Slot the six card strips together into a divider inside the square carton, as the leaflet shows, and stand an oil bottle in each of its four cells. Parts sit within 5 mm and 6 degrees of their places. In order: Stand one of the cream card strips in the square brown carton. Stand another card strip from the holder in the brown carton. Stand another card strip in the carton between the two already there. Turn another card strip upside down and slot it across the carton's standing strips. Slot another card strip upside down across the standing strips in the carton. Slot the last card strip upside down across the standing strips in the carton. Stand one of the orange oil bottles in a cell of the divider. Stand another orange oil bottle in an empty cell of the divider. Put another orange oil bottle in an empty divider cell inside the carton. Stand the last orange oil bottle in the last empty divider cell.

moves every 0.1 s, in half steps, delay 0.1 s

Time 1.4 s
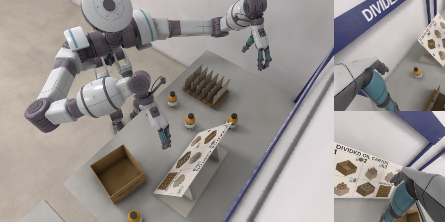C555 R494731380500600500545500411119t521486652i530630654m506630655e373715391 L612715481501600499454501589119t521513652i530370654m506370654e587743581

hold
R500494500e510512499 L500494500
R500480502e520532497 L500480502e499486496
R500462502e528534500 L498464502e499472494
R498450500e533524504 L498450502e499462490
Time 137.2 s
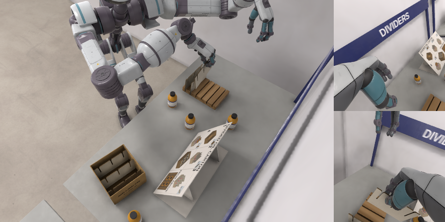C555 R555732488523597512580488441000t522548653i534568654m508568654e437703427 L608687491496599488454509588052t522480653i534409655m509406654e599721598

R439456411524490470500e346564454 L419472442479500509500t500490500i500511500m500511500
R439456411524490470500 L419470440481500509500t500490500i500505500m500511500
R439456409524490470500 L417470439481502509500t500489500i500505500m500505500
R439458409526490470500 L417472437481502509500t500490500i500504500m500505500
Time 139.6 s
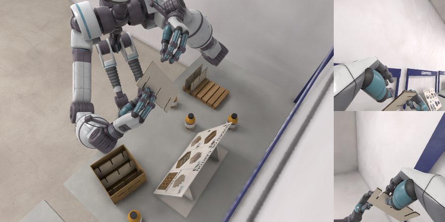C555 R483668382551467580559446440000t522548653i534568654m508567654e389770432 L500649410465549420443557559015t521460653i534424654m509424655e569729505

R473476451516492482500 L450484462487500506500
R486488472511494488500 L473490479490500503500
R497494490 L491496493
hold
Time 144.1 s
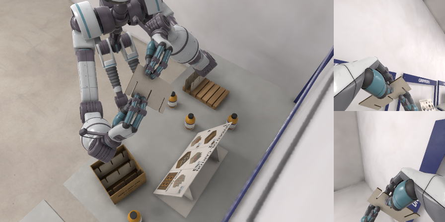C555 R477663373542453578555445437003t522546653i534570654m509569654e401770433 L487652395464538415439560553000t522451653i533432654m509432654e553738493

Rt500494500i500506500m500506500
Rt500496500
hold
hold
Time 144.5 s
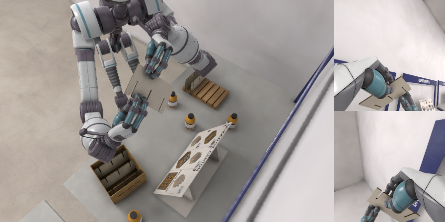C555 R477663373542453578555445437014t522541653i534576654m509575654e401770433 L487652395464538415439559553000t522451653i533432654m509432654e553738493

hold
R495504493
R489510477e518498502
R485516468e524494501
R487518467
R489512475
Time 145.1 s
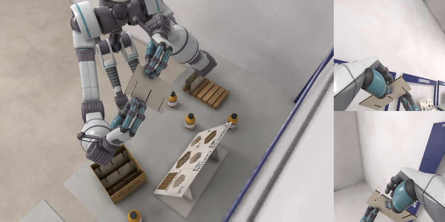C555 R475665369542453578555445437014t522541653i534576654m509575654e404769433 L487652395464538415439560553000t522451653i533432654m509432654e553738493

hold
hold
hold
hold
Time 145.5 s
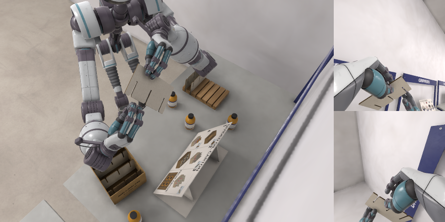C555 R473666366542453578555445437014t522541653i534576654m509575654e404768432 L487652395464538415439560553000t522451653i533432654m509432654e553738493

R488506500495502505500
R472510502489504512500
R454514504482504519500
R444518506477504523500
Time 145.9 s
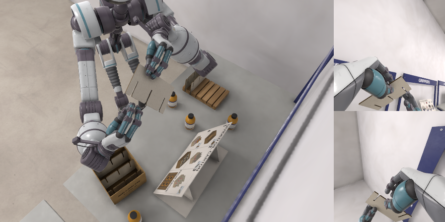C555 R471668366545458579556445438014t522541653i534576654m509575654e400767431 L487652395464538415439559553000t522451653i533432654m509432654e553738493

R438518506473506526500
R439520508472506528500
R439520508472506528500
R439520508471506526500
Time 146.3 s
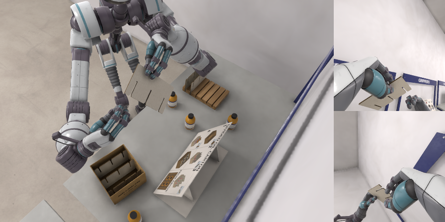C555 R459673368554481582564445446014t522541653i534576654m509575654e385762427 L487652395464538415439559553000t522451653i533432654m509432654e553738493

R439520508471506526500
R439520508472506528500e422460493 L500502498
R439520508472506528500 L493512493503504495500
R439520508472506528500 L482526486507510491500e509496507
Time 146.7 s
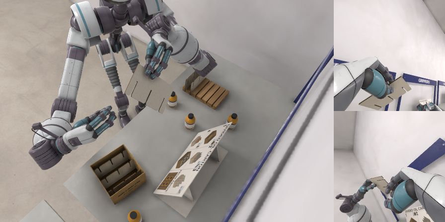C555 R446679370559509581572449453014t522541653i534576654m509575654e369755426 L487653395464538415439559553000t522451653i533432654m509432654e553738493

R439520508472506528500 L473544479510516484500e514496510
R441520510471506526500 L468558474513520480500e514498510
R441520510473506526500 L463564469513524478500e511498509
R441520510474506528500 L461564467515526476500
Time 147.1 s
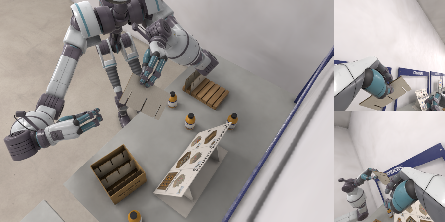C555 R433684372558536573579455459014t522541653i534576654m509575654e354748426 L482662391460548422452561562000t522451653i533432654m509432654e555738494

R439518510472506528500 L459566469515526476500
R441520512472506528500 L457566470515524476500
R441520512473506526500 L457568468515524478500
R443522512473506526500 L457566468515526478500e497482492
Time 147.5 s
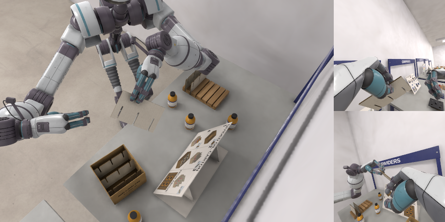C555 R420690374551561560586464463014t522541653i534576654m509575654e342742429 L473676384458563435475561576000t522451653i533432654m509432654e556736495

R443522512474506528500 L457568468515526476500e494476489
R443522514472506528500 L457566468515526476500e488474484
R443522514472506528500 L457568468515526476500
R441522512474504528500 L455566468515526476500
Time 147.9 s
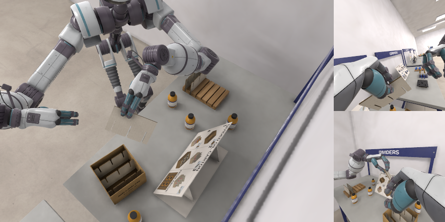C555 R407696376540580544590474465014t522541653i534576654m509575654e329738433 L464692378460577451500554584000t522451653i533432654m509432654e554731492

R443522512473504526500 L455570466515524476500
R445524512473506526500 L457566466515524478500
R443524514473506526500 L455568468515524478500
R444522516473506526500 L455568468515524476500
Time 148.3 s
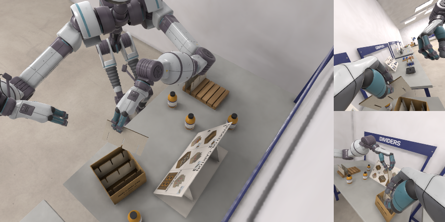C555 R394702378524594525593486465014t522541653i534576654m509575654e317734440 L455707371467588467524542587000t522451653i533432654m509432654e547727486

R447522513473506526500 L455566468515524476500
R451522513477506523500 L455566468515524476500
R461518509482504519500 L455568468513524476500e434476463
R473514506488502514500 L453568468513524476500e430470463
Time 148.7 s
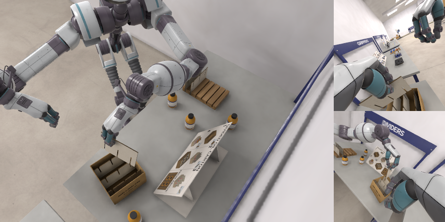C555 R382707380506600506593497462014t522541653i534576654m509575654e305730449 L446722365479596482546526585000t522451653i533432654m509432654e535723478

R486506502e478486517 L455566470513522478500e431460467
R496502501498500502500e489492510 L462562473511520480500e440452472
L477548481506512487500e463456483
L491540491503506494500e490474497
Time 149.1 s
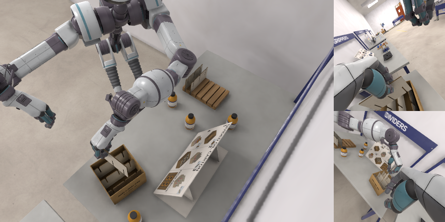C555 R378709380500600500592501461014t522541653i534576654m509575654e300727453 L437736359493600494563509577000t522451653i533432654m509432654e520715471

L500522498
hold
hold
hold
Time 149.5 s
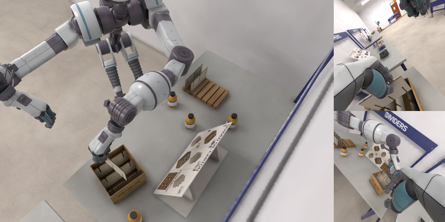C555 R378709381499600500592501461014t522541653i534576654m509575654e300727453 L436742358496600496565506575000t522451653i533432654m509432654e519712470

hold
L504508499498498498500e508494503
L508516499e513490504
L506518501e510492503
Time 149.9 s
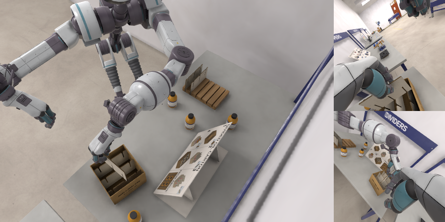C555 R378709381500600500592500461014t522541653i534576654m509575654e300727453 L436742358497600495565506576000t522451653i533432654m509432654e519711470

L502516500498500500500e508494503
L500510500498504500500e506494503
L502504502500510500500e505490503
L505504503500514500500e502486500
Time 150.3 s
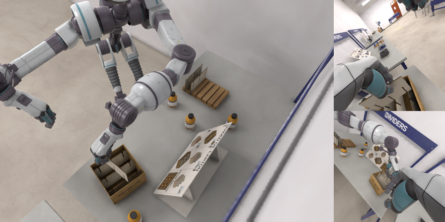C555 R378709380500600500592501461014t522541653i534576654m509575654e300727454 L437745358497600494566507575000t522451653i533432654m509432654e521710471

L505502503500516500500e502482502
L505500503500518500500e498480498
L505500503500520500500e496482499
L505502503500516502500e498488498
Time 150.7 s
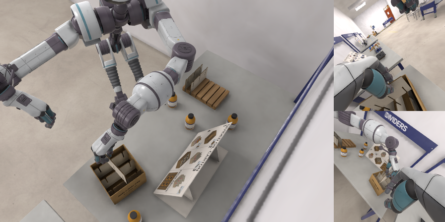C555 R378709381500600500592501461014t522541653i534576654m509575654e300727453 L438746359497600494574506567000t522451653i533432654m509432654e521706471

L502504502500512502500
L502508502
L500510500
L500510500
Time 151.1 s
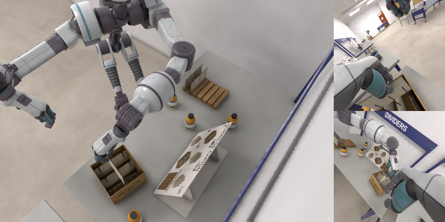C555 R378709381500600500592501461014t522541653i534576654m509575654e300727453 L438747359495600494580507560000t522451653i533432654m509432654e521705471

L500512500e500498500
L500514500
L500514500
L500520502
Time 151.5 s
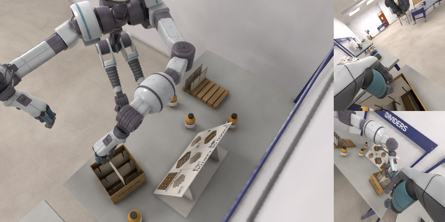C555 R378709381500600500592501461014t522541653i534576654m509575654e300726454 L438749359495600495580507560000t522451653i533432654m509432654e521706471

L502518502
L502518502
L502518502
L502520502
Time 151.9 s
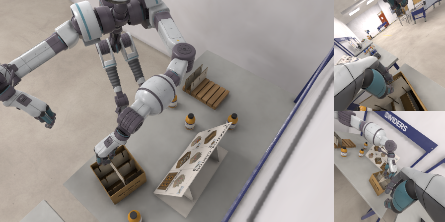C555 R378709380500600500592501461014t522541653i534576654m509575654e300727454 L439753359495600495580507560000t522451653i533432654m509432654e522708471

L502520502
L502520502
L502518502
hold
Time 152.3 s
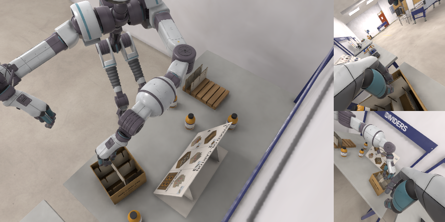C555 R378709381500600500592501461014t522541653i534576654m509575654e300727454 L439758360495600495580507560000t522451653i533432654m509432654e523711471

hold
hold
L498500500
hold
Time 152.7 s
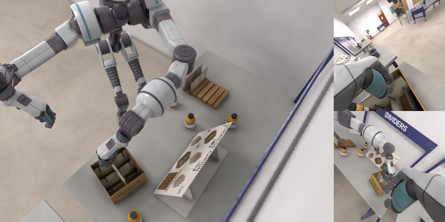C555 R378709381500600500592501461014t522541653i534576654m509575654e300727454 L439759360495600495580507560000t522451653i533432654m509432654e523712471

hold
hold
L502504502
L504508501502500498500
L504512501
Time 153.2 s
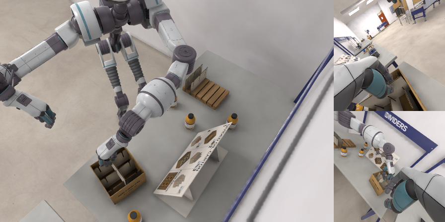C555 R378709381500600500592501461014t522541653i534576654m509575654e300727454 L439759360496600495580507560000t522451653i533432654m509432654e523712472

L502512502
L502514502
L502514502
L500516502e502504500
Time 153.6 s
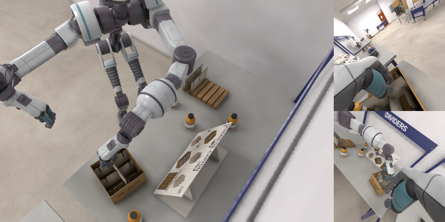C555 R378709381500600500592501461014t522541653i534576654m509575654e300727454 L440762360496600495580506560000t522451653i533432654m509432654e523713472

L500520500e500504498
L500524500e500510500
L500528500e500516500
L500530500e500518502
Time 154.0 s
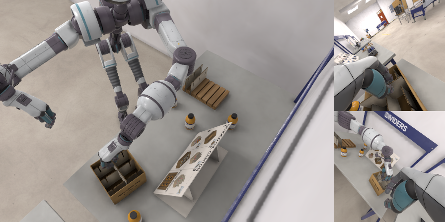C555 R378709380500600500592500461014t522541653i534576654m509575654e300727453 L440767360496600495580506560000t522451653i533432654m509432654e523714472

L500530500e500516502
L500524500e498510498
L500522500
L500518500
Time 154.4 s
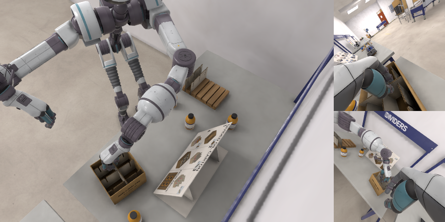C555 R378709381500600500592501461014t522541653i534576654m509575654e300727453 L440773360496600495580506560000t522451653i533432654m509432654e523718472

L500516500
hold
hold
hold
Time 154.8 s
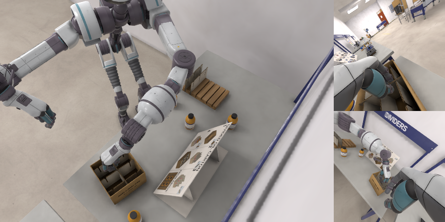C555 R378709381500600500592501461014t522541653i534576654m509575654e300727453 L440775360496600495580506560000t522451653i534432654m509432654e523719472

Lt503485495i499507497m499507496
Lt501495499i500502499m500503499
Lt500501500i500499500m500499500
hold
Lt500501500m500499500
Li500499500m500499500
Lt500503500i500497500m500497500
Lt500506500i500493500m500494500
Li500494500
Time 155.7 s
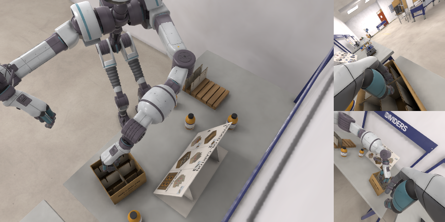C555 R378709381500600500592501461014t522541653i534576654m509575654e300727453 L440775360496600495580506560005t522454653i534429654m509429655e523719472

Li500497500
hold
Li500501500
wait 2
L500498500
L500486500
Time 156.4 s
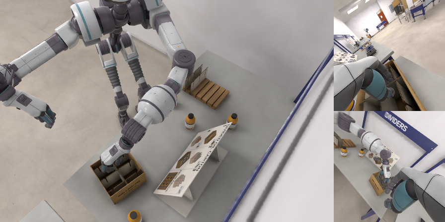C555 R378709381500600500592501461014t522541653i534576654m509575654e300727453 L440775360496600495580506560014t522459653i534425654m509425655e523719472

L500472500
L500466500
L500472500
L500484500
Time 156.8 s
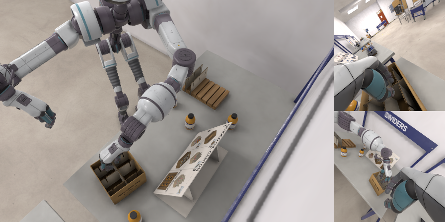C555 R378709381500600500592500461014t522541653i534576654m509575654e300727453 L440769360496600495580506560014t522459653i534425654m509425655e523717472

L500494500
hold
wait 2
L500482500t500501500i500499501m500499500
R502500502 L500462500e500476498
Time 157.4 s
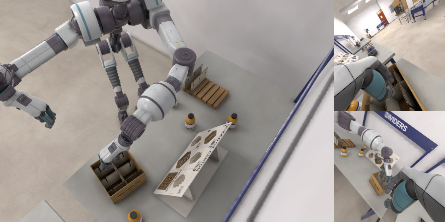C555 R378709381500600500592501461014t522541653i534576654m509575654e300727453 L440768360496600495580506560014t522459653i534425654m509425655e523716472

R516504514 L505440503498498502500i500499500e515464506
R534512528500502498500 L516430512499496504500e530462512
R558518542 L538422529495488511500e571466533
R574522554498504500500 L559422546492482517500e606472554
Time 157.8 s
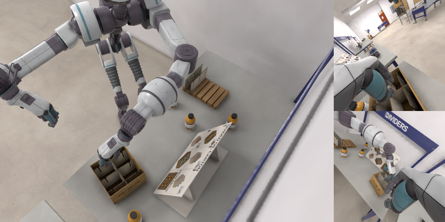C555 R382710383500600500592500461014t522541653i534576654m509575654e299727454 L441757361495600494579507561016t521460654i534424655m509424655e526710473

R585524561498504500500 L572424555491480521500e618476567
R586526565500504498500 L572426555491478521500
R583528563502504498500 L568426553493478521500
R581526562 L564424554493478521500
